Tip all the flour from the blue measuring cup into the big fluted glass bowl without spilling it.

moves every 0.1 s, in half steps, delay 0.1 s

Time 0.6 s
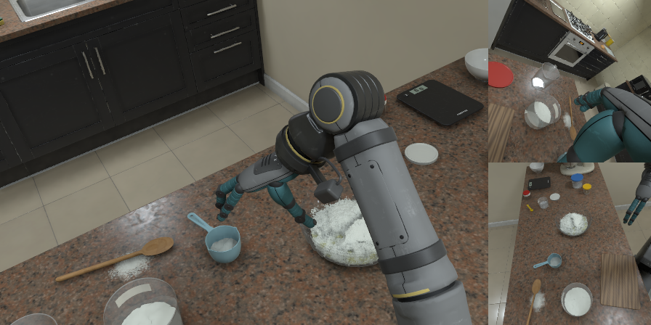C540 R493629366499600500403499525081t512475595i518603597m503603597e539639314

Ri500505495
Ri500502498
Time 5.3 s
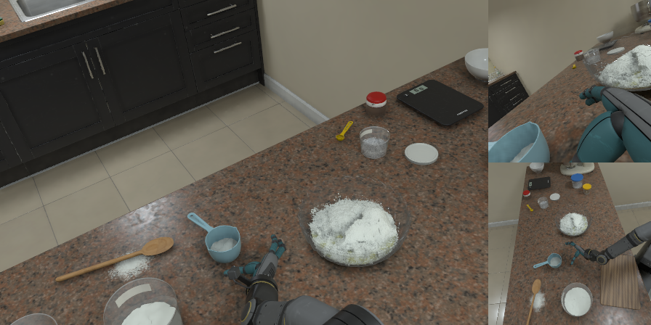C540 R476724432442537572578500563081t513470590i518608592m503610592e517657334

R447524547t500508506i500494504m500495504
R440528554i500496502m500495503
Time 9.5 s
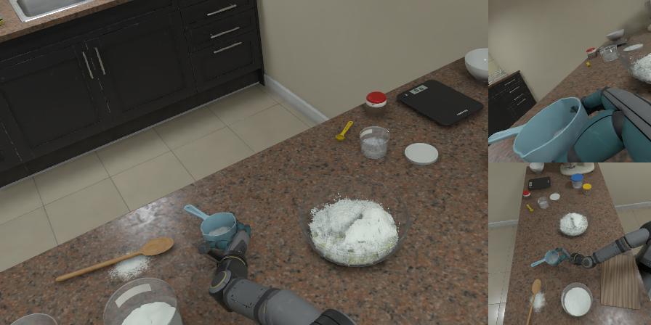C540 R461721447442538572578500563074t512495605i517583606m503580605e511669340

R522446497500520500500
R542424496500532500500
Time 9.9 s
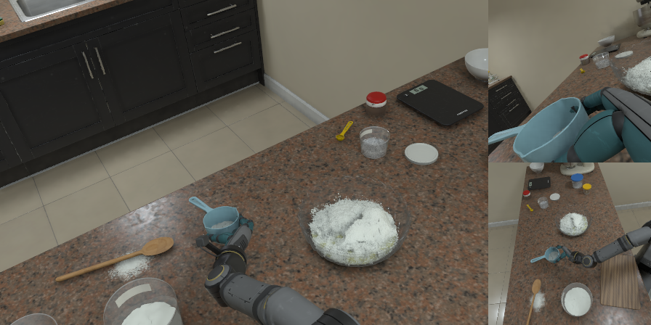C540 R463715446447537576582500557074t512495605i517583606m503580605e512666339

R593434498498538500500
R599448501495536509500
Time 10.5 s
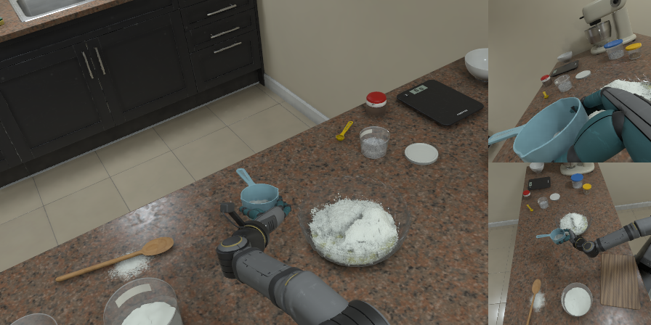C540 R488700447472538588596509527074t512495605i517583606m503580605e520658336

R575492500485518537500
R575494500486518539500
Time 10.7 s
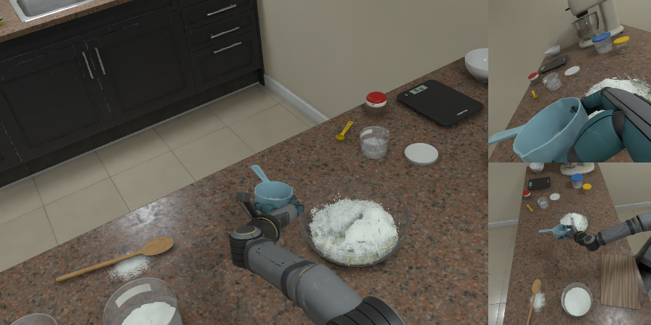C540 R495699447473540588596520520075t512495605i517583606m503580605e524655335

R573496499488516538500
R573500499488516538500
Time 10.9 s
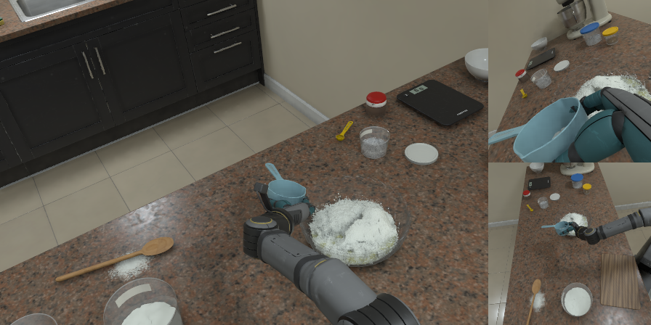C540 R502698447473540588594532514076t511494604i518584606m503581606e527653335

R573502499490516540500
R575504498490514540500t502521503i499490502
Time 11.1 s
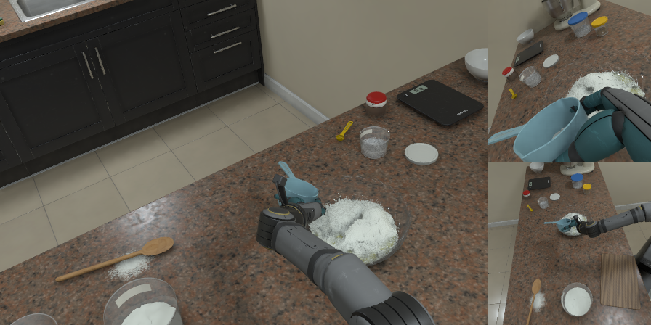C540 R508698447473540587590543508076t511494604i518584606m503581606e531651334

R572506497492514538500
R552504496494510527500
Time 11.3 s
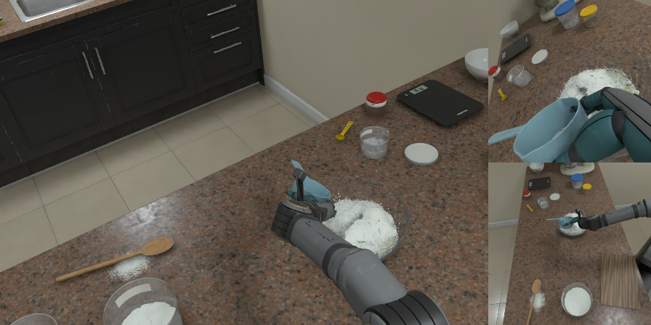C540 R515699447472539587584554503076t511494604i518584606m503581606e535649333

hold
R506500499
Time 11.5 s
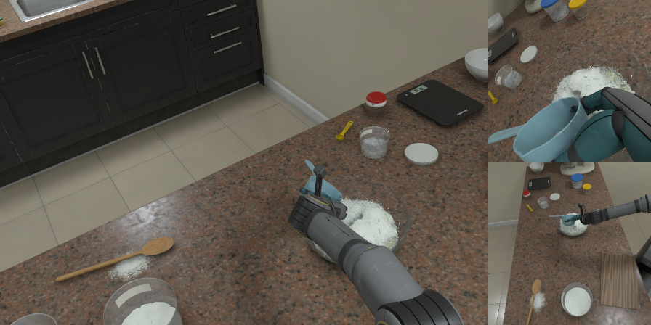C540 R520699446471538588579562499075t512495605i517584606m503580606e538648332

hold
hold
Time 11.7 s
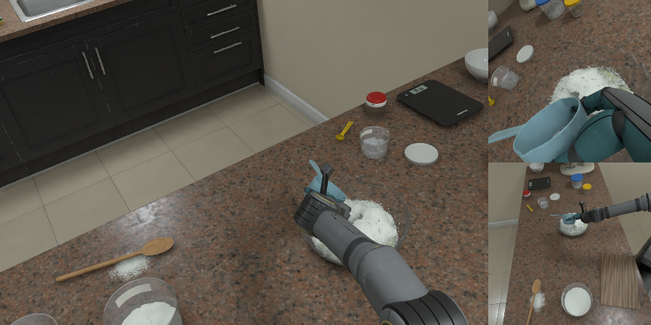C540 R521699446471538588577563498075t512495605i517584606m503580606e539648332

hold
hold
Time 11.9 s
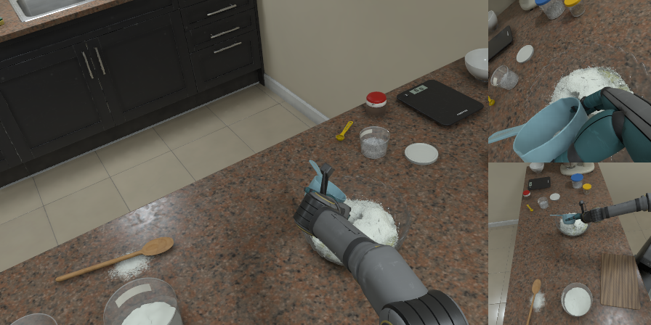C540 R521699446471538588577563498075t512495605i517584606m503580606e539648332

R498500502498502514500
R499500504495504531500
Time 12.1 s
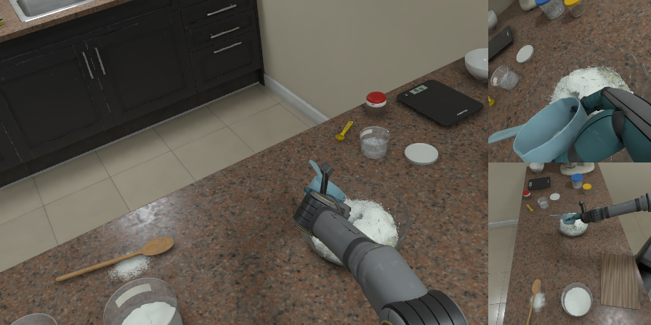C540 R521699446471538588577563498075t512495605i517584606m503580606e539648332

R501500504493506544500
R503500504493508546500
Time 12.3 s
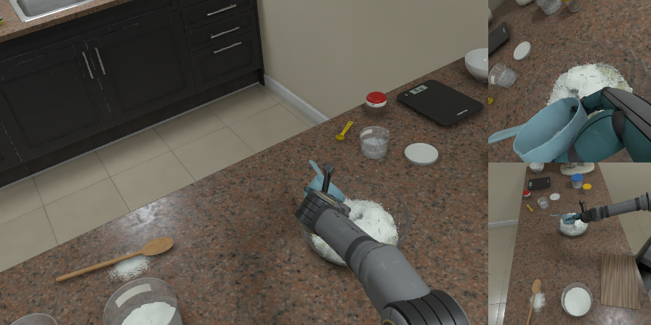C540 R521699447469537588572569496075t512495605i517584606m503580606e540648332

R503502504493508548500
R505502505495508547500e546506509
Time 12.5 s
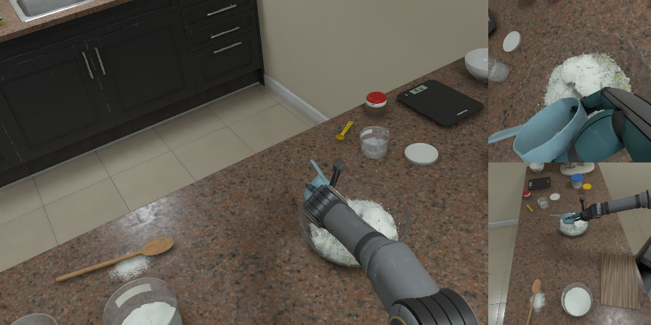C540 R521699447466535587562578493075t512495605i517584606m503580606e542648333

R509502505495508547500e558508509
R511500506495508547500e564512510
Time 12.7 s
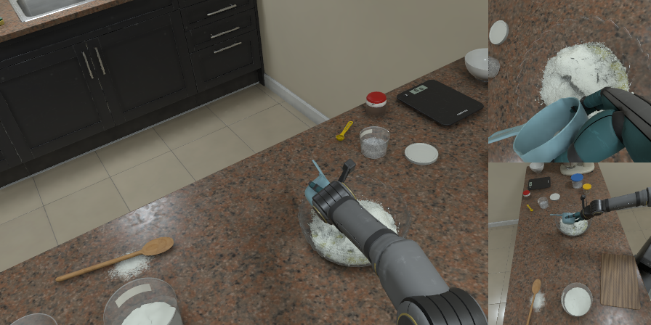C540 R521700447464532588550586490075t512495605i517584606m503580606e545648333

R511500504495508547500e566514508
R511502504497506547500e568518508
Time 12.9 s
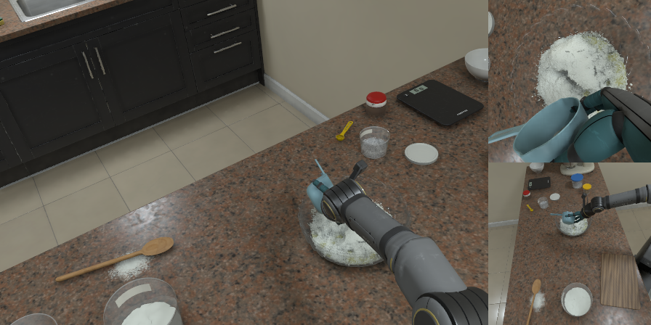C540 R522700448462528588537592487075t512495605i517584606m503580606e551649334

R511502504497506547500e570522507
R513502504499506547500e574528505
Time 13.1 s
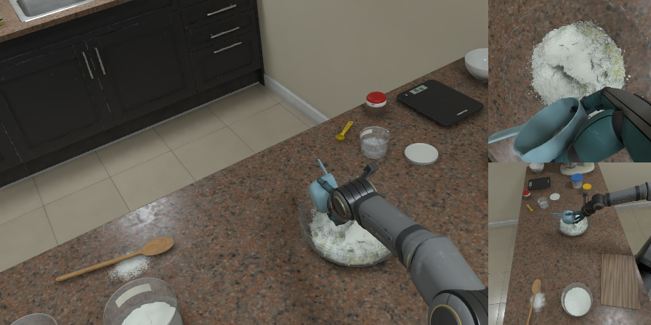C540 R523700448461523589524596485075t512495605i517584606m503580606e556651335

R513500504499508549500e576534504
R514500502499508549500t501522502i500488502m500490499e578540504
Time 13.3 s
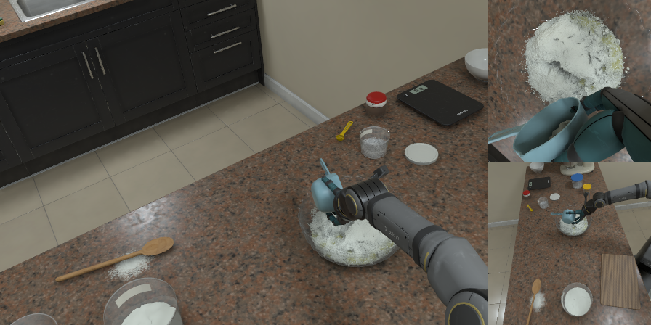C540 R524700449459518590510598484075t512495605i517584606m503580606e562653336

R514500502499508549500e577544502
R516502501499506547500e577552502
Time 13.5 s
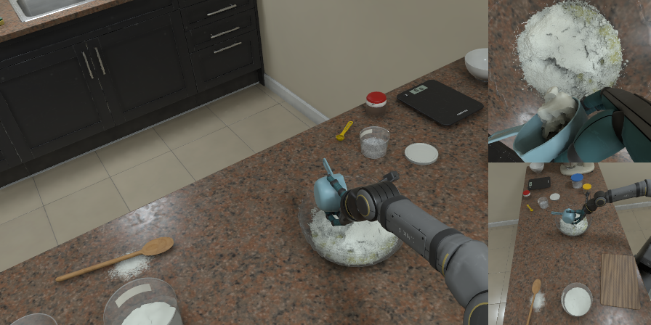C540 R525700449460513591495599484075t512495605i517584606m503580606e569656336

R516502501501506546500e577560500
R516502501501508548500e575568500
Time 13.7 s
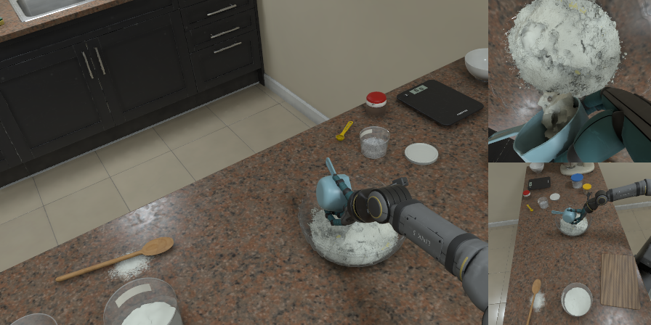C540 R527700449460508591481597484074t513496605i517584606m503581605e575660336

R516502500501508548500e572574497
R514502500503508548500e566580498
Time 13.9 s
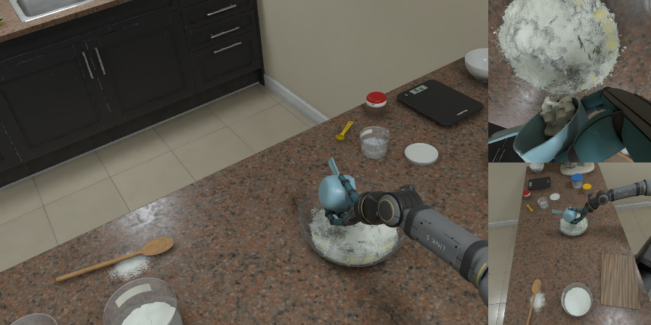C540 R529700450462502592467593484074t513496605i517584606m503581605e582665336

R516500500503508548500e558582495
R514500500505506548500
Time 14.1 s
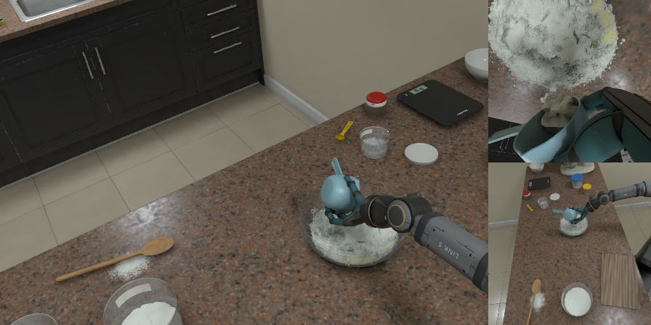C540 R530700450464496593453587486074t513496605i517584606m503581605e588672336

R514498500505506546500
R514500498505506544500e537582492
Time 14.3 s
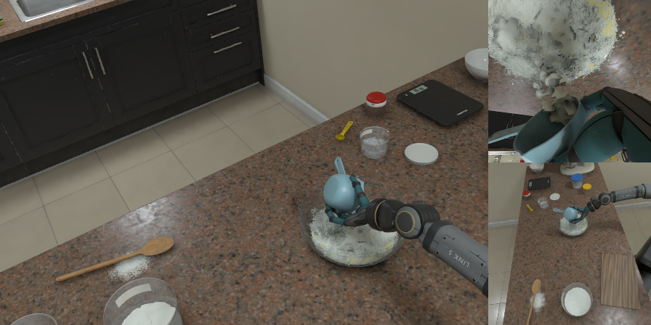C540 R532700450468490594441580488074t513496605i517584606m503581605e592679336

R510500498503506534500e526568496
R506500499504504524500e516548498
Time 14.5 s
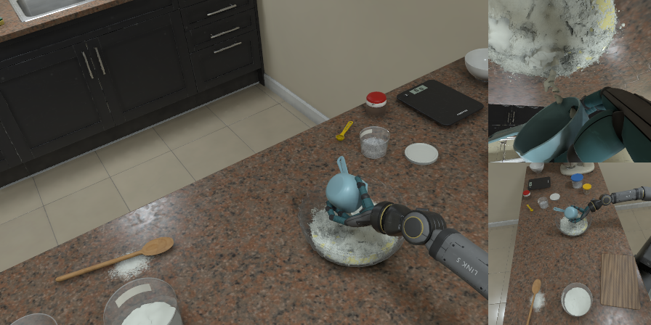C540 R533699450471485595431571490074t513496605i517584606m503581605e595685335

hold
hold
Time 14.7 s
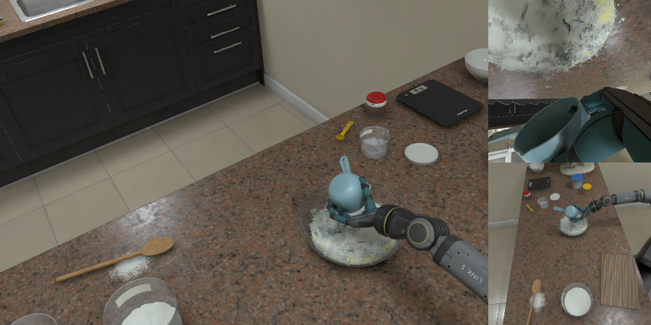C540 R534699450474482595425565492074t513496605i517584606m503581605e597690335

hold
hold
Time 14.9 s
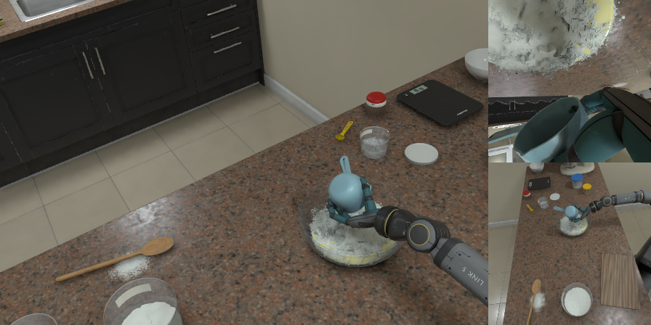C540 R535699450475481595423564492074t513496605i517584606m503581605e598691335

hold
hold
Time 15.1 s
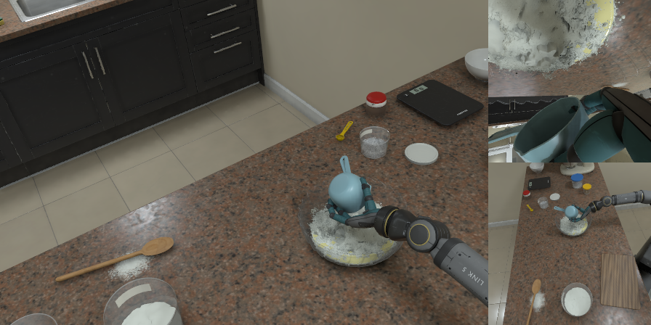C540 R535699450475481595423564492074t513496605i517584606m503581605e598691335

R496500499
hold
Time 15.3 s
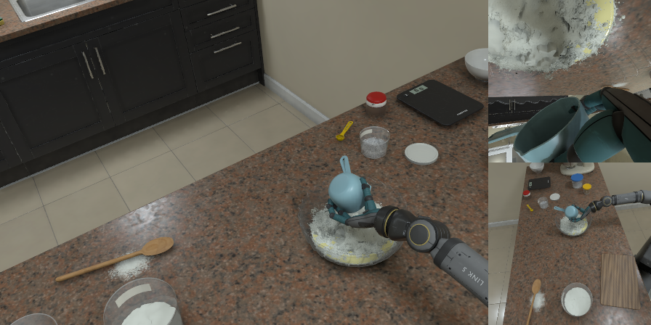C540 R535699450474481595423564492074t513496605i517584606m503581605e598691335

hold
hold
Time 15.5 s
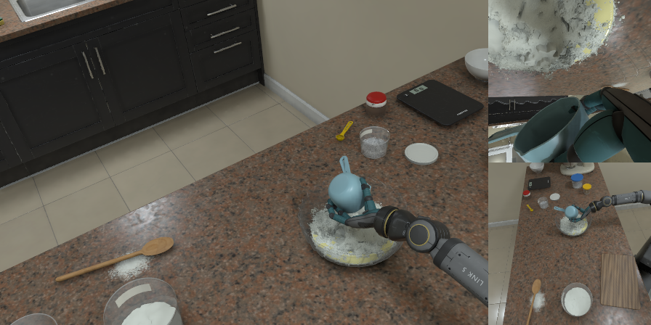C540 R534699449474481595423564492074t513496605i517584606m503581605e598691334

R496498501501498494500
R496498501504496487500
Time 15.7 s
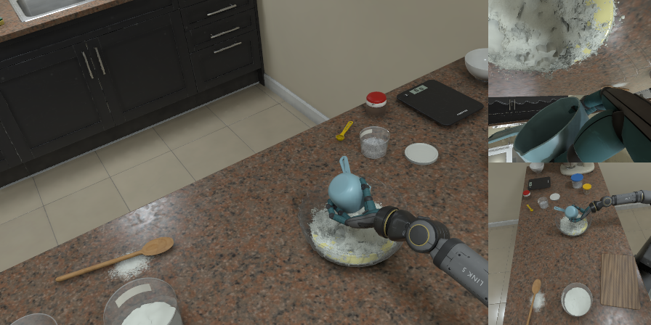C540 R534699449475481595423564492074t513496605i517584606m503581605e598691334

R496498501510494474500
R496498501515490465500
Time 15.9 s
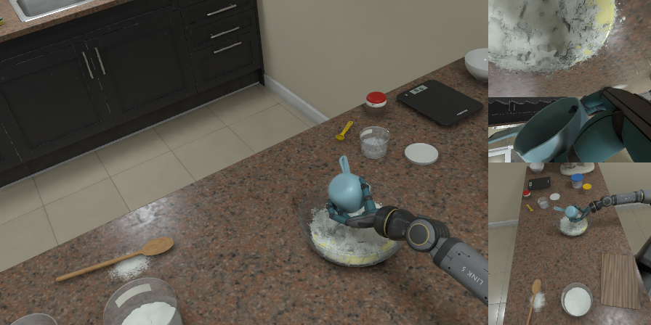C540 R534699450473481594425566492074t513496605i517584606m503581605e597691335

R490494502518488459500
R480488501518488459500
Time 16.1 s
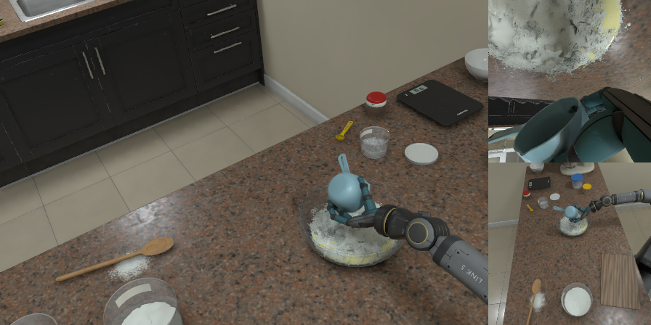C540 R534699450469480593432573493074t513496605i517584606m503581605e597689335

R470484501520488458500
R464484500520490458500
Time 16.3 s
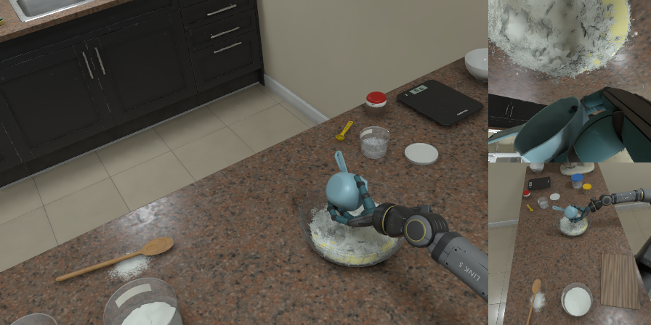C540 R532698450463479590442581495074t513496605i517584606m503581605e596688336

R455484499520490456500
R451484499520490456500
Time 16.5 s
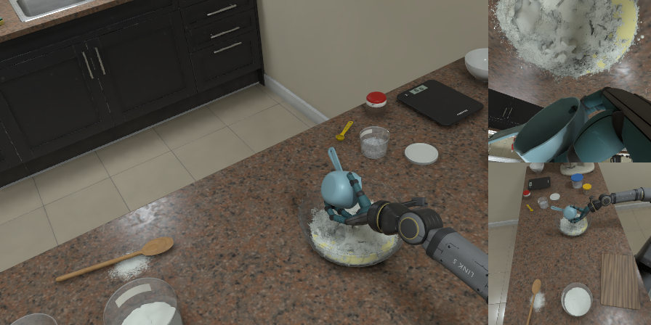C540 R529697449457478588452588499074t513496605i517584606m503581605e594684336

R447484498520490458500
R447486500522490458500
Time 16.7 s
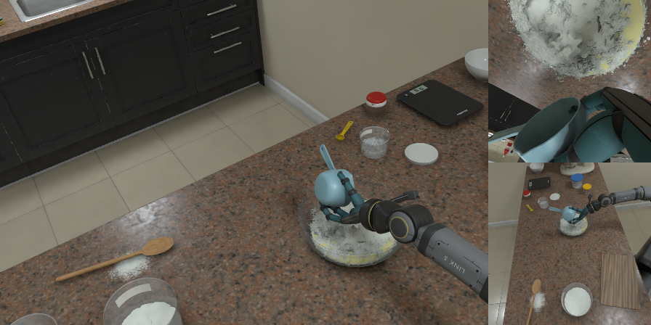C540 R525696449452479585464593503074t513496605i517584606m503581605e591680337

R443486499522490458500
R441488499522490458500
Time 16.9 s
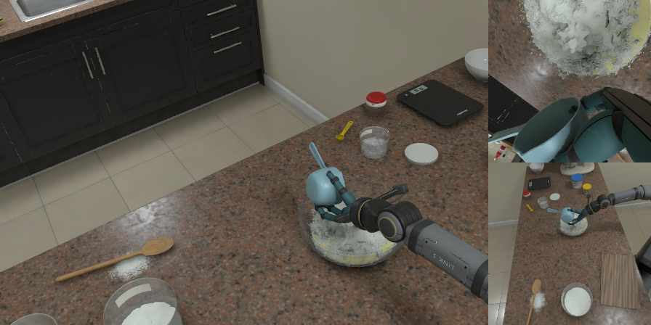C540 R521695449447480582476597508074t513496605i517584606m503581605e588676338

R439492497522492458500
R439496497522494458500
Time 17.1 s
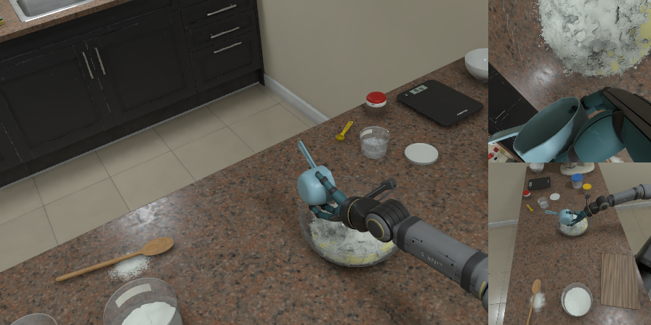C540 R516694449442481579488598514074t513496605i517584606m503581605e584671339

R437496498522494458500
R435496498522494458500
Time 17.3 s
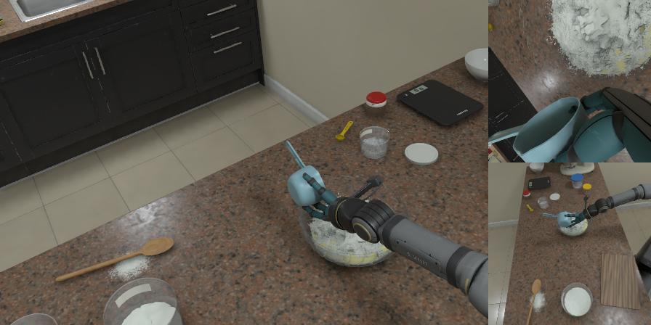C540 R510693449438484576500598521074t513496605i517584606m503581605e579666339

R433498498522494456500
R433502496523496456500
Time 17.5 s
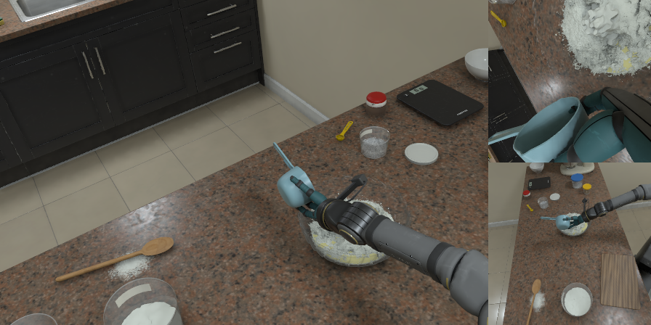C540 R505693448434487574511596527074t513496605i517584606m503581605e572661339

R433504496524496458500
R434506494524496458500
